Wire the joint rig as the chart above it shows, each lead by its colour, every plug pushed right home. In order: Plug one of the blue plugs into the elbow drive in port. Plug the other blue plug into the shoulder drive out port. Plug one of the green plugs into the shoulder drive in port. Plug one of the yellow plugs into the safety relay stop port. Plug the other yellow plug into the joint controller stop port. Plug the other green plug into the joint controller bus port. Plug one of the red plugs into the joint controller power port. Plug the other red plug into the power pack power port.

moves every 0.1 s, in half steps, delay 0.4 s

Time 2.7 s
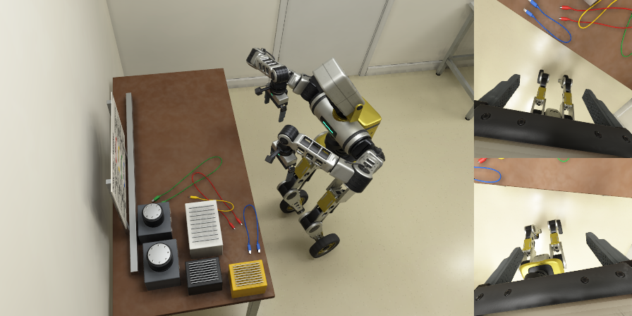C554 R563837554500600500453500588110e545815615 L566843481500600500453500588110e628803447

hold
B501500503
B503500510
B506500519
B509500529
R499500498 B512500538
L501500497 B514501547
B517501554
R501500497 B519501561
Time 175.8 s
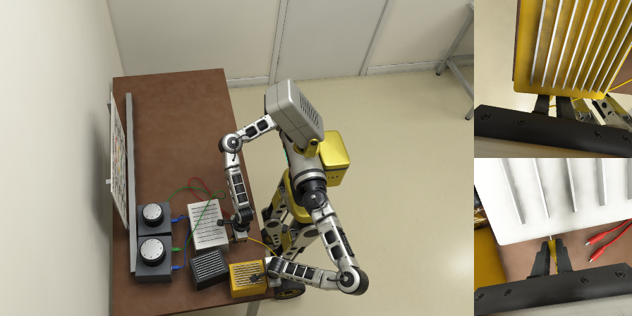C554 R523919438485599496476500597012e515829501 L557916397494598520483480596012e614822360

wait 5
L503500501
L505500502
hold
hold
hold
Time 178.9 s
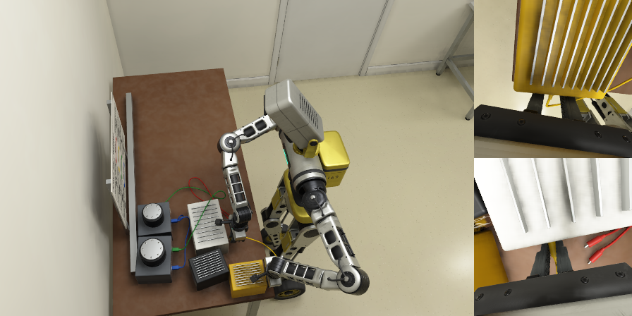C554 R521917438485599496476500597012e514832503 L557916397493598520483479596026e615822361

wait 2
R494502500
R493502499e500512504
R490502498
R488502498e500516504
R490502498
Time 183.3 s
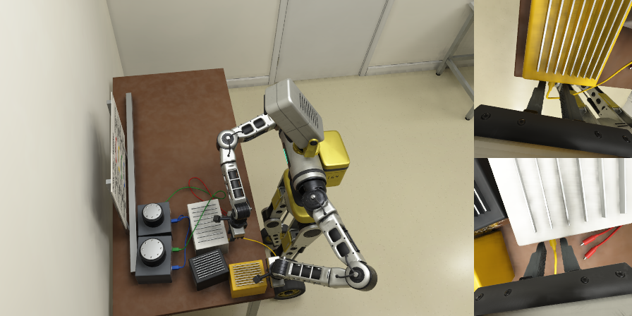C554 R519908438485599496476500597026e512831506 L559909396490596525483473595026e622818363

R474458546499528498500 L476466506507490501500
R474470546501530497500 L469480509504484498500
R474480541500532496500 L462490512498478496500
R473486539500532496500 L455494517496474495500
R471488540500532496504 L451494523496472495500
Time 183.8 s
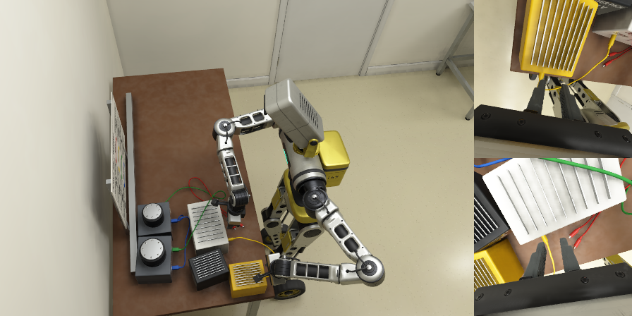C554 R516892445485599499498500600026e508822514 L555895397487593533480465591026e629817367

R470488543500534494500 L449494528496474495500
R468488544500534494497 L450496532496474495500
R464488543500534496500 L452496535496472495500
R464488543500534496500 L455496538496472495500
R461490542500534494500 L462496540496474495500
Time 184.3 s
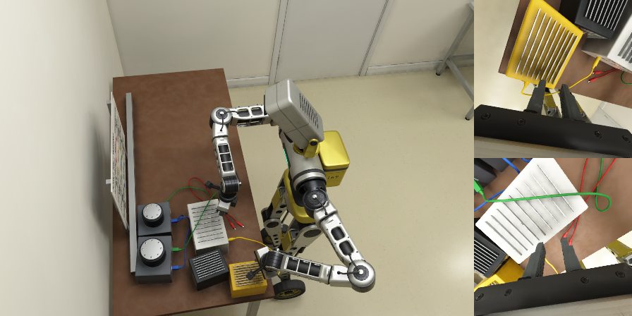C554 R508886457489599503527500596030e504819526 L545891401483594530460466585026e620819362

R459492541500534494500 L471498540496474495500
R459492541500534496500 L481500538498472496500
R462492540500534496500 L489502537498472496500
R463494537500534496500 L495502535498470496500
R463496535500534494500 L495500535499470498503e454506504
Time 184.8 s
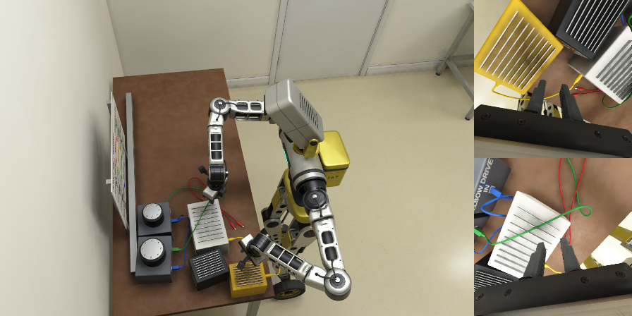C554 R499883469496600505557498582027e503818538 L532890410482596521439472574026e601825358

R461498531500534494500 L495500535499470498500
R459498526500534496504 L493500535499472498496
R459498521500534496500 L496500536500472496500
R461498516498534496497 L496498536500470496495
R462502514496534500500 L493500535499470498500
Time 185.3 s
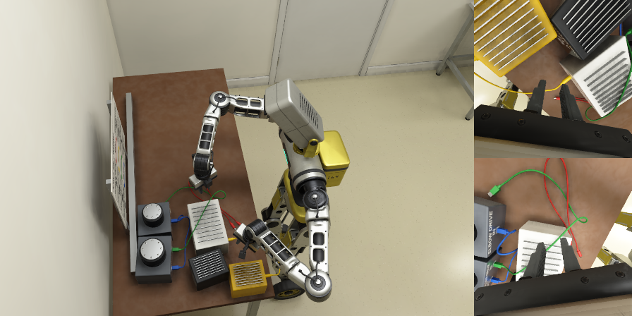C554 R488881480503600505580495559027e503818547 L529890420480597514420476555029e587829358

R459504511493534503500 L491500536499470498500
R458506509491532504500 L494500537498470496500
R458510509491532504500 L493500535498472496500
R457514507491532504500 L493502535499472498500
R455514506489532505500 L493502535499470498503e444508532
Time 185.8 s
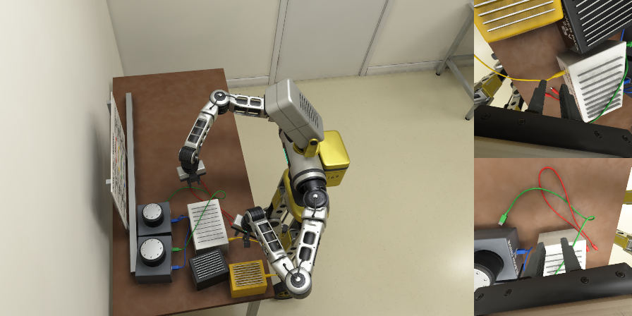C554 R477881485508600501595492530028e503819550 L527890430479598508408478531024e571833362

R453516507490534506504 L495502535499470498500
R453520507492534506500 L494500533498472496497
R455522501491532504500 L494502533499472498500
R455522497489532505500 L494504533500470500500
R454524500490534506500 L497506534500470500500
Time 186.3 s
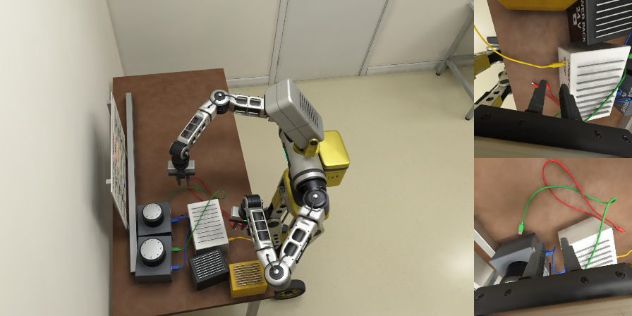C554 R465884487503599490600497500028e503822552 L525890440481598501402481505025e555837370

R454524500492532506500 L499508533500470500500
R458524498493528503500 L499512533500472500500
R463520494493526503503 L499512533499472498500
R472514494493520505500 L500512530499474498503
R481510495495512504495 L502510525498478501500
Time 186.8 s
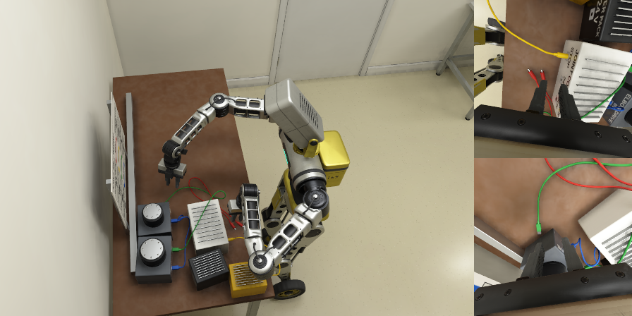C554 R452890488494598482595500468032e503827552 L524891449483598495404482477022e543841380

R490506498498506501500 L502508521500484500495e484502524
L502506514500488500500
L500502506
hold
L500500500
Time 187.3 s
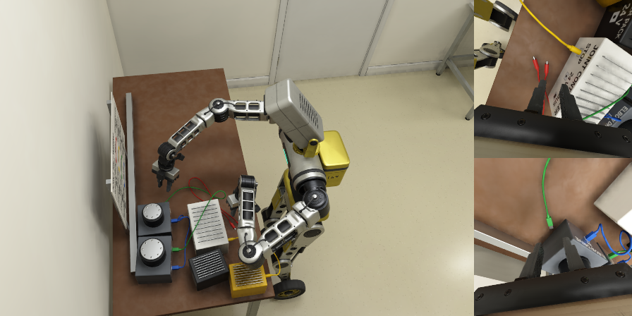C554 R444895487487597478586500449033e503830548 L524894458485598490413482454025e535845391

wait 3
R500504500 L500504500
R500516500e501514502 L500516500e497510499
R500534500e501534502 L500534500e497528499
R500546500e500546500 L500546500e500542500
R498552501e500546500 L500552500e502546499
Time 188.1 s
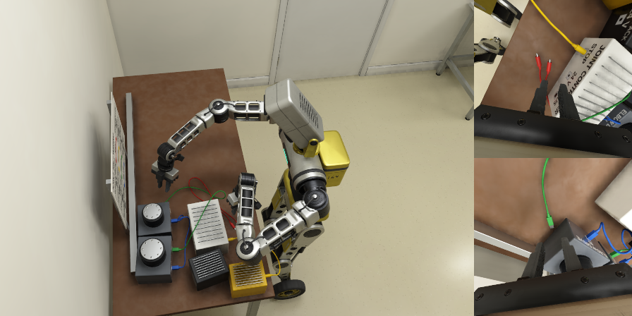C554 R443895487487597478586500449030e503831547 L524895460486598489415482450020e534845394

R500550500e500546500 L500550500e502546499
R500544500e500544500 L500544500e500544500
R500538500e501540502 L498538501e500542500
R500530500e499534503 L500528500e498536501
L500514500
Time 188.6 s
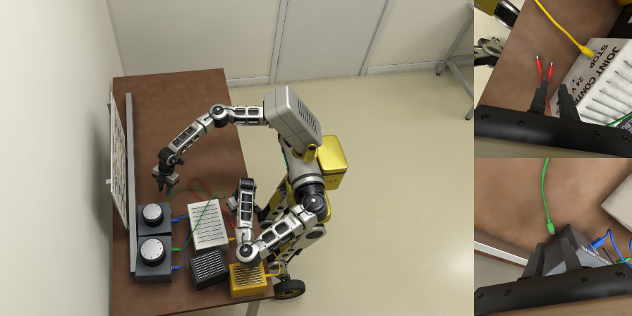C554 R443905487487597478586500449030e503840547 L524905460486598489415482450020e534853393

hold
hold
hold
hold
R499506498 L500506500
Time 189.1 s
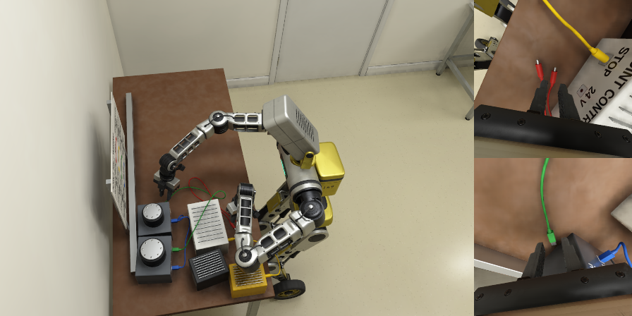C554 R443914487487597478586500449030e503849547 L524914460486598489415482450020e533863393

R497512497 L500510500
R494518496 L496516500
R494520496500500500503 L494520500
R493522494 L496522500
R493522494501500502495 L497522497500500500503
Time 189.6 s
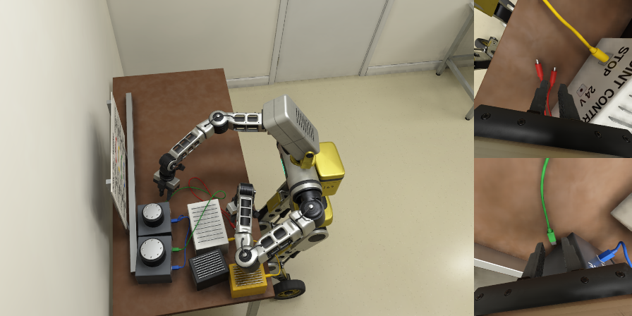C554 R443914487487597478586500449030e503849547 L524914460486598489415482450020e534863394

R493524494501498502500 L497524497
R493524494 L497524499500500500496
R493524494 L498522501
R495522493 L496520500
R498522494 L497518499
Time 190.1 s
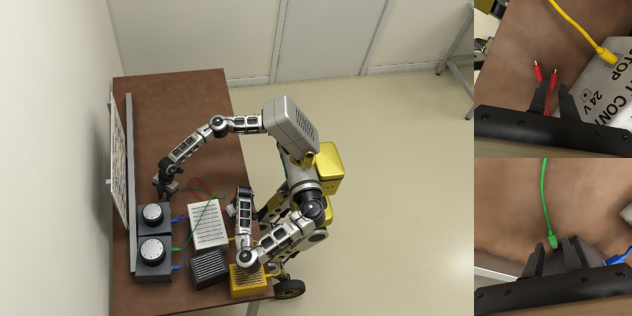C554 R441919485487597478586500449027e503852543 L523919460486598489415482450023e534865393

R498518494 L497516499
R497514497 L497512499
R499510498 L499508498
L499504498
R500502500
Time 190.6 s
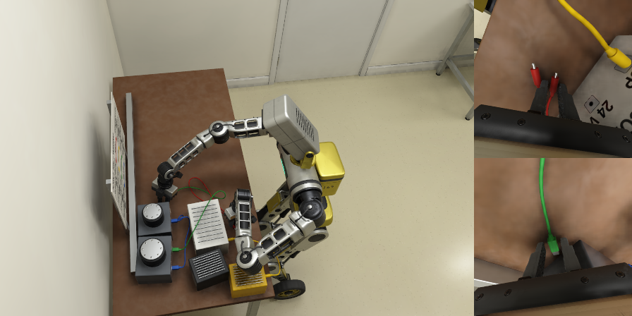C554 R440926484487597478586500449028e504856538 L522925459486598489415482450019e535868393

hold
hold
R500502500500500500472 L499500503
L497500503500500500481
hold
hold
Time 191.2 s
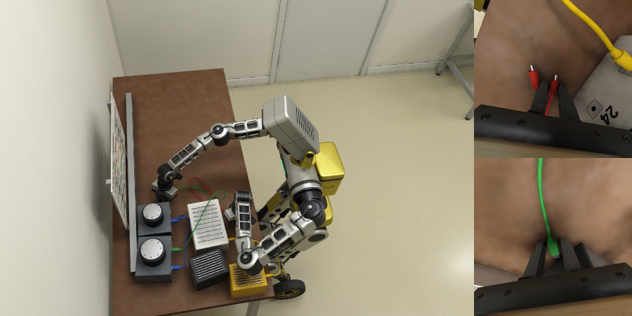C554 R440928483487597478586500449028e504857536 L522927459486598489415482450019e536869393

hold
hold
hold
hold
hold
R499498503 L501490502
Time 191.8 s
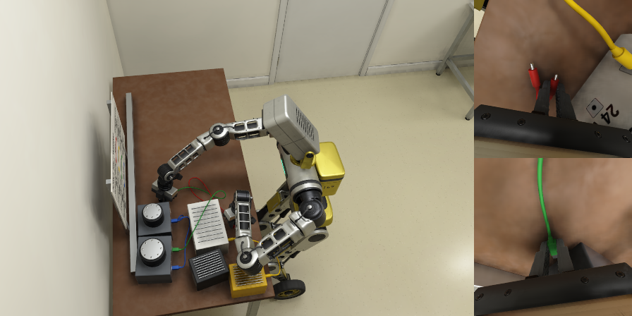C554 R440928483487597478586500449014e504857536 L521927459486598489415482450012e536869394

R500494504 L502478504
R502488504 L503466503
R503486503 L505460502
R503486503 L505464502500504500500
R502486506 L503474503499510498500
R502486506 L503484501501520497500
R503486503 L500486500501528497500
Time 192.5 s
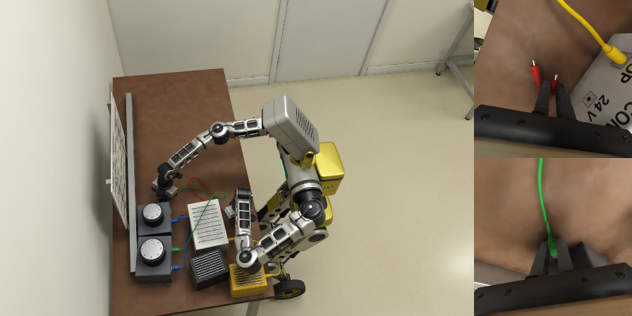C554 R440926484487597478586500449014e504857538 L522922460486598489415482450012e535867394

R503486503 L497488497500530496500
R502488504 L497490497500532496500
R502490504 L498492496500532496500
R503492501 L498492494501532497500
L497492493501530497500
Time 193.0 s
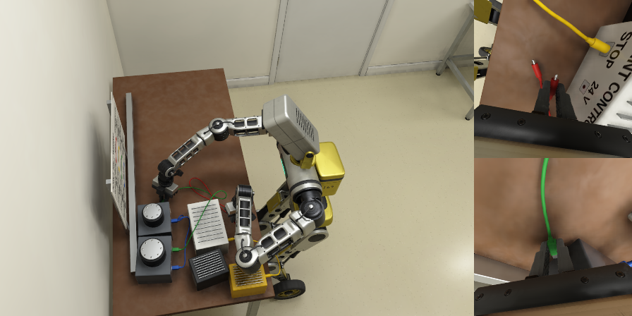C554 R441922485487597478586500449014e503854541 L523915460486599492408484465012e534863393

L495492493498530496500
L495494493498532496500
L496494495500532496500
L495494493501532497500
L495496493501530497500
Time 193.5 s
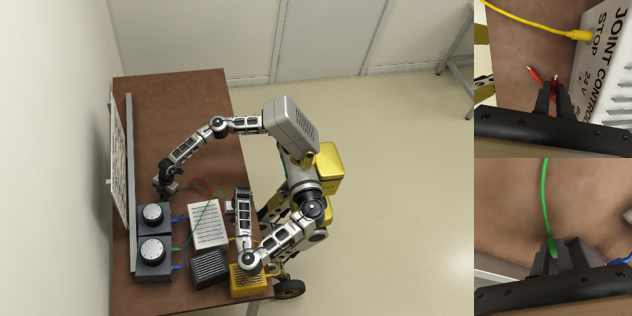C554 R441920486487597478586500449014e503853543 L522913459488599497401487493012e535860389

L498498494500530496500
L496498495500532496500
L497500497498532496500
L497500497499532498500
L499500498499532498500
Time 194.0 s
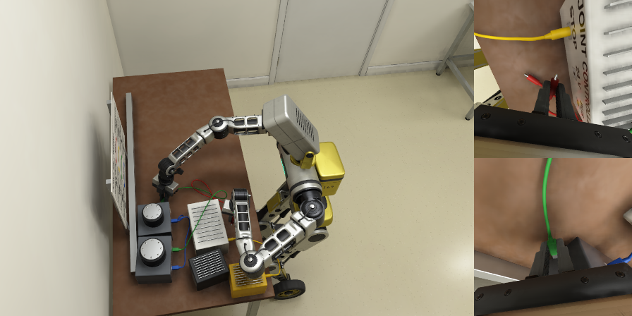C554 R441920486487597478586500449014e503853543 L520912457490600500403491523012e537857386

L498500496499530498500
L497502497497530499500
L497502497497532499500
L497504499497532499500
L499506498498530496500
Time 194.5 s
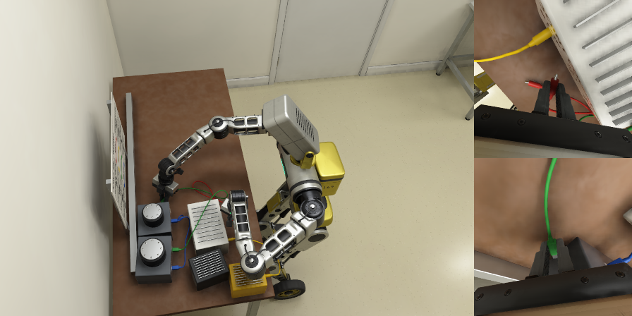C554 R441920486487597478586500449014e503853543 L520912456493600502415493552012e538855385

L499506498498532496500
L499506498497532499500
L497506499497530499500
L496506500497530499500
L497508497499532498500
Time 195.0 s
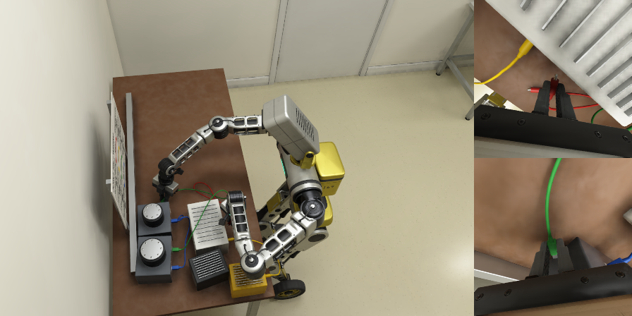C554 R441920486487597478586500449014e503853543 L519913456496600501434496575012e538855385

L498510496499532498500
L499510498497528499500
L500508500497524499500
L499506498499518498500
L499504498500512500500
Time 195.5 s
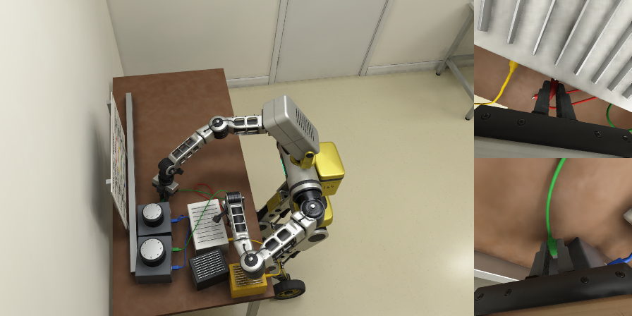C554 R441920486487597478586500449014e503853543 L518915455497600501459498591012e537854385

L500502500500506500500
hold
hold
hold
L499500498
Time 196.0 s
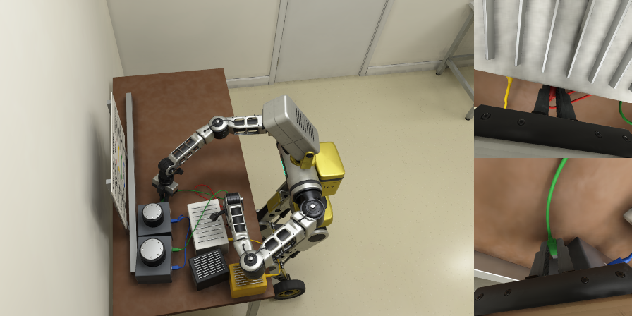C554 R441920486487597478586500449014e503853543 L518917455498600500476500597012e537854385

L497500497
L494500496
L492500497
L490500498
L490498498
L490498496
L489500494
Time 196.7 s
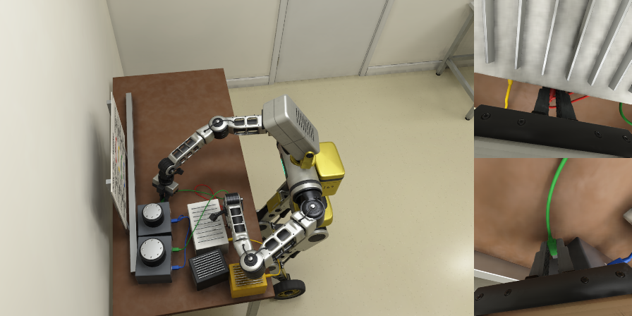C554 R441920486487597478586500449014e503853543 L517917454498600500476500597012e537854385

L487500495
L485500495
L482500494
R498502501 L480500493
L480500493
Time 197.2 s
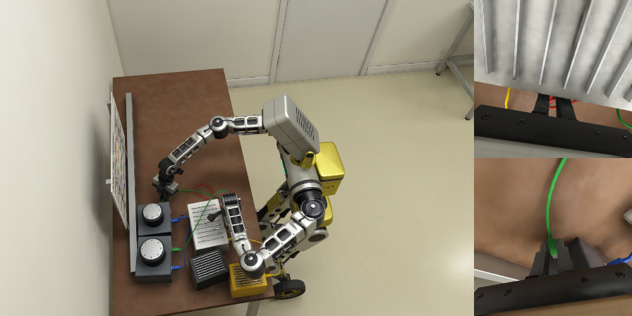C554 R441920486487597478586500449014e503853543 L516917454499600500477499597012e537854385

hold
hold
L490500496
L492500497
L497500497
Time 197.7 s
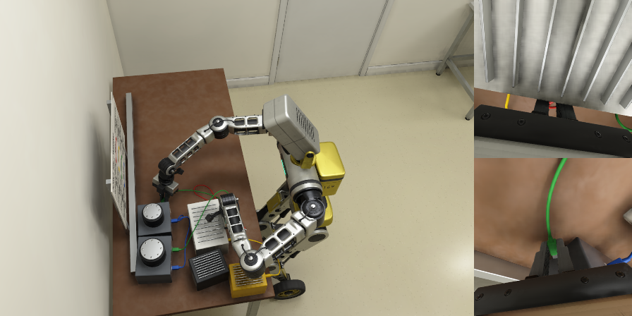C554 R441920486486597478586500449014e503853543 L514916454500600500477500597012e537854386

L502500499
L502500499499500503500
hold
hold
hold
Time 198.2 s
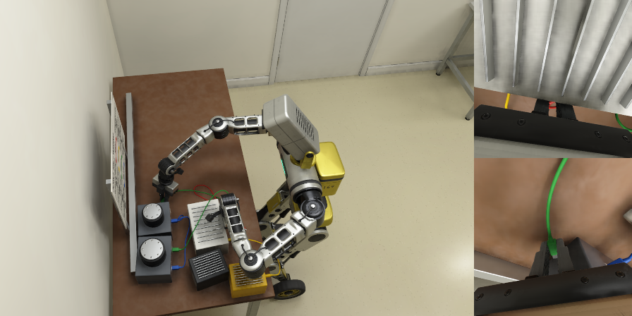C554 R441920486487597478586500449014e503853543 L514917454499600500476500597012e537854385

hold
hold
L504500500
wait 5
L504500498499500498514
L502500499
L500498500500500500500
hold
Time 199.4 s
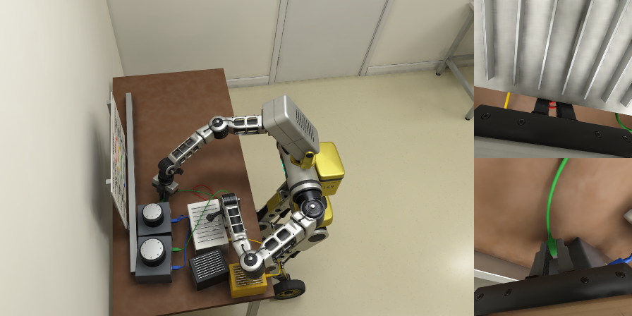C554 R441920486487597478586500449014e503853543 L514917454498600500476500597012e537854385

hold
hold
L500490500
L502478499
L504468500
L507466501500498500500
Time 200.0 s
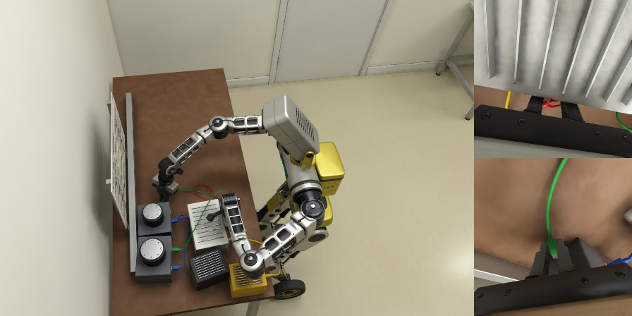C554 R441920486487597478586500449014e503853543 L515916454498600500476500597026e537854385

L507474501500488500500e497480499
L505486502500478500500
L508494503500472500500
L508496503500468500500
L510496502500464500500
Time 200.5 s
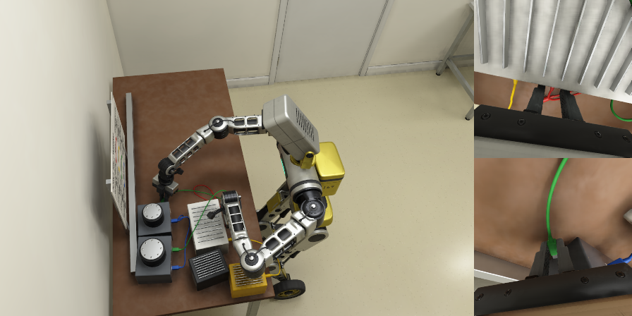C554 R441920486487597478586500449014e503853543 L515910454498600500476500597026e537851385

L510496504500464500500
L510498504498466501500
L510498502498466501500
L512498502500466500500
L512500502500464500500
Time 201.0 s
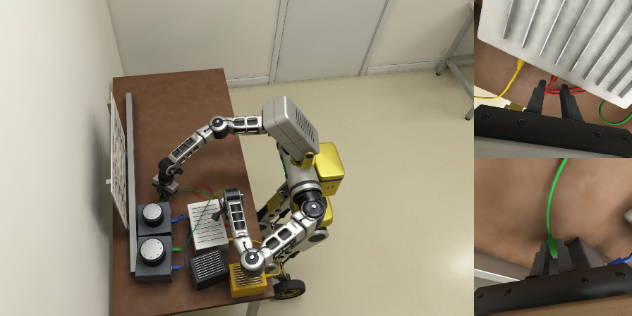C554 R441920486487597478586500449014e503853543 L517908454498600499450500587026e537850385

L512500502500464500500
L512498504500466500500
L512498504500466500500
L510500502500466500500
L508500503500466500500
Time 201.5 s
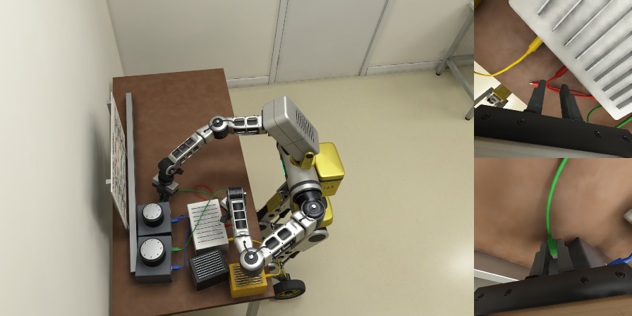C554 R441920486487597478586500449014e503853543 L520907455498600498425500566026e536850386

L508500503498464501500
L510500502498464501500
L510502502500466500500
L510504502500466500500
L510504502500466500500
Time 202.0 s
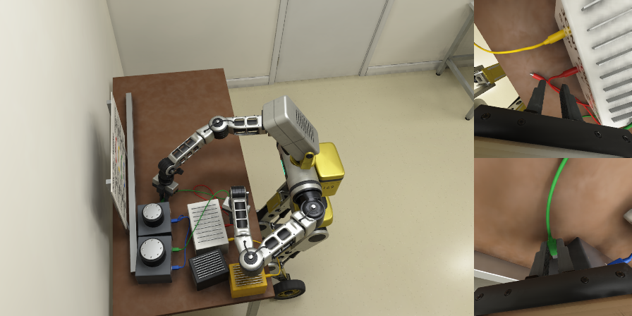C554 R441920486487597478586500449014e503853543 L523907456499600497407500538026e536851386

L510504502500466500500
L510506502500466500503
L510506502499464498500
L510508502499464498500
L509508501500466500500
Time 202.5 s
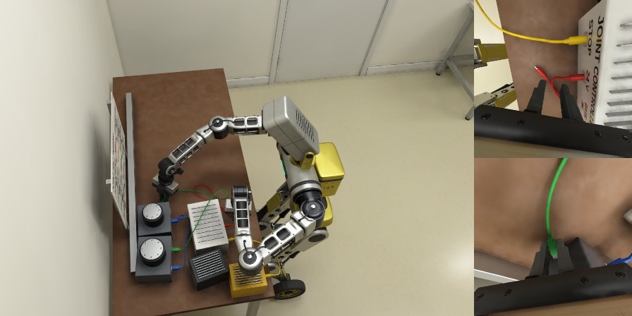C554 R441920486487597478586500449014e503853543 L526908457500600496400500505026e535853387

L509508501500466500503
L507508501500466500503
L507510501500466500494
L507510501498464501500
L507512501498464501500
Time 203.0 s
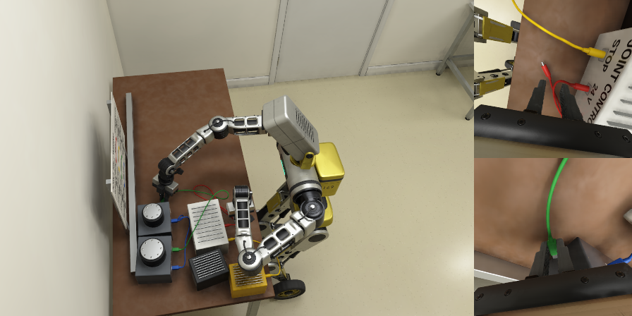C554 R441920486487597478586500449014e503853543 L529909457501600496404500472026e535855388

L507512501500466500500
L507512501500466500500
L505510502500470500500
L505510502499474498500
L504508500500480500500
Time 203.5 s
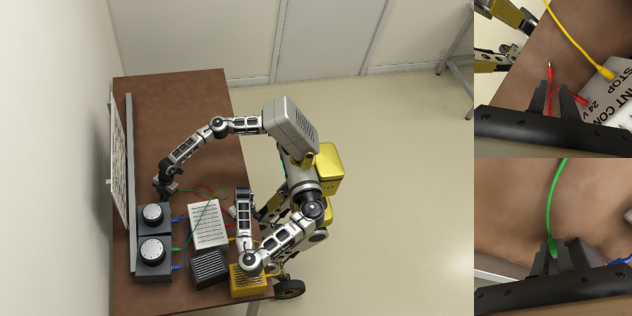C554 R441920486487597478586500449014e503853543 L531912458503600496419500441023e536858388

L502506499500486500500
hold
L500500500500498500500
hold
hold
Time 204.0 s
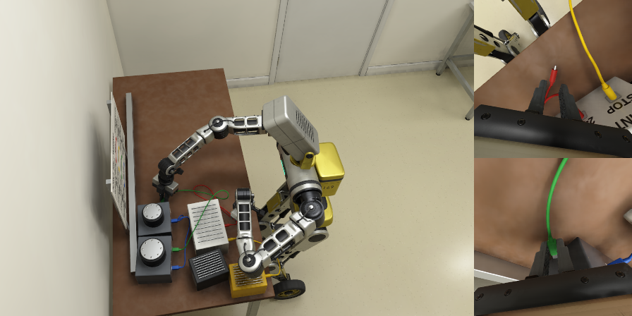C554 R441920486487597478586500449014e503853543 L532915458504600497437500422023e537861388

L500506500500500500503e500494500
L502512499
L501518497500500500496
L501522497500500500495
L499524498
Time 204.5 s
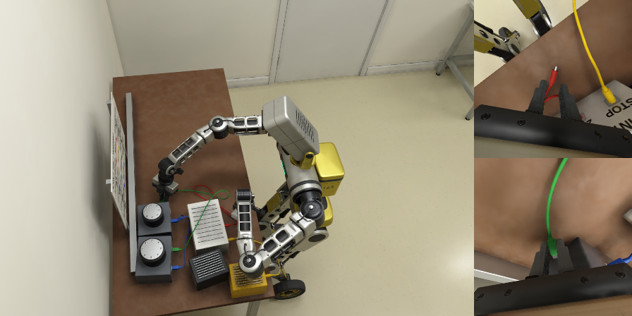C554 R441920486487597478586500449014e503853543 L532915458504600497440500420024e537862388

L502526499
L502524499
L499522498
L499520498
L500518500
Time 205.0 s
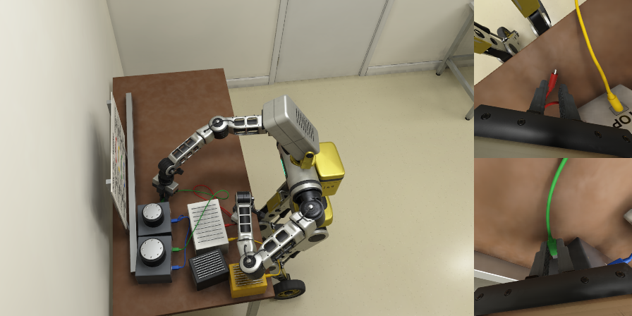C554 R441920486487597478586500449014e503853543 L532921457504600497440500420021e538863388

L500514500
L501508502
L500504500
hold
L500500500
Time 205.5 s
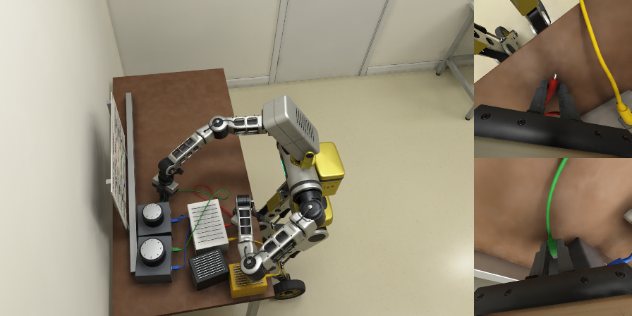C554 R441920486487597478586500449014e503853543 L532927457504600497440500420021e539866387

hold
L500500500500500500479
L500500500
hold
hold
hold
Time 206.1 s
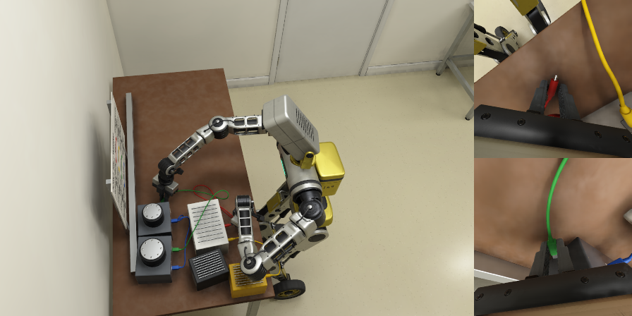C554 R441920486487597478586500449014e503853543 L533928457504600497440500420021e539867388

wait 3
R504490505 L507492497500504500500
R508478510500502500500 L515484494500506500500
R513464516500504500500 L521474489500508500500
R517458521499506498500 L524470486499510498500
R520456522499506498500 L519470483499514498500
R524460520500506500500 L511474485502518499500
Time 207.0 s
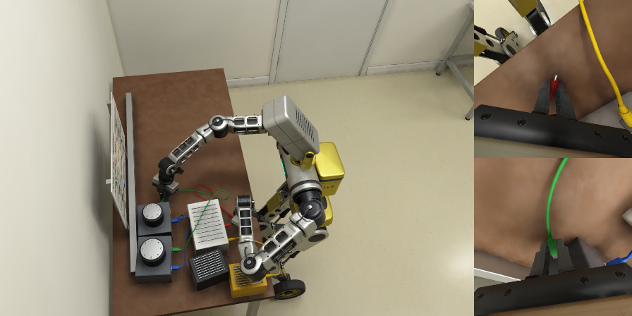C554 R442919487486597478586501449014e503853544 L534926457504600497439500421012e539866387

R526462520500506500500 L504476483502522499500
R525462518499506498500 L504476483499526498500
R527464517499506498500 L502476484499528498500
R530468514500506500500 L500478485499530498500
R531470511500506500500 L499478483500530500500
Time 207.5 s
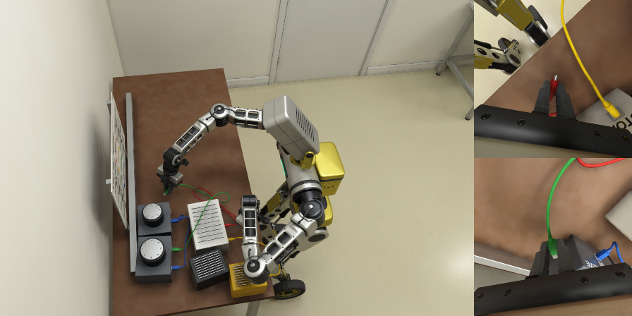C554 R447908492485597479583501444014e504846555 L538919453504600497429501430012e541862383

R531472511500506500500 L498478486502528499500
R532476510499506498500 L498480486501528497500
R534480510499508498500 L500482485499528498500
R537484506500510500500 L500484485500528500500
R541484505502510499500 L499484483500528500500
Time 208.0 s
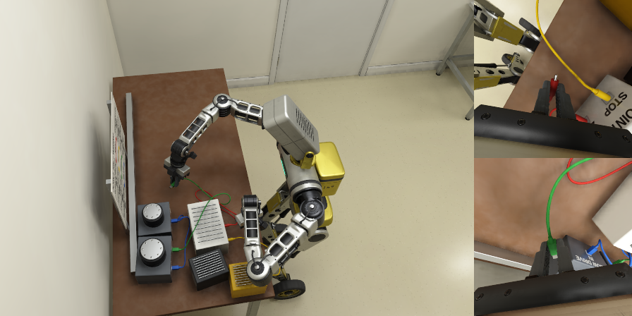C554 R455899496484596479580500439014e506840565 L538913448504600496412501452012e543857379

R545484505502510499500 L499486483501530497500
R548484506500510500500 L500490485501530497500
R549484508499512498500 L498494484500528500500
R548486506499512498500 L497494482500528500500
R549488503500510500500 L497496482499528498500
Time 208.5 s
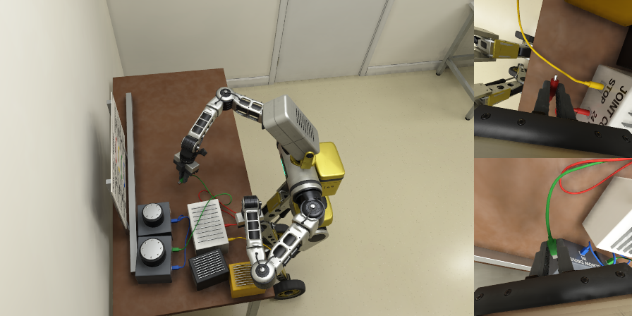C554 R465893498482597481574500433014e509837572 L538908444504600495403503477012e546853376

R549488503500510500500 L498498484499528498500
R549488503501510497500e508484510 L497500482499528498500e513488490
R548490502501510497500 L495500483500530500500
R546494500500510500500 L494500481500530500500
R545496499500510500500 L494502481499528498500
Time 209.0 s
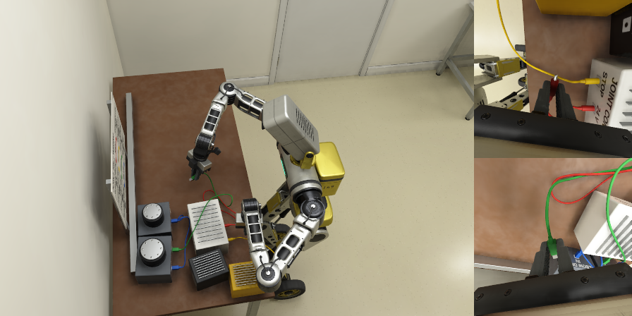C554 R479889500480596482567500425014e512834577 L538906439504600495400504505012e550851372

R544496497500512500500 L491502478499528498500
R543498493500512500500 L491502478500528500500
R543502489500512500500 L491500478500528500500
R542504482499514498500 L491500478499528498500
R543504478499514498500 L489500479497528499500
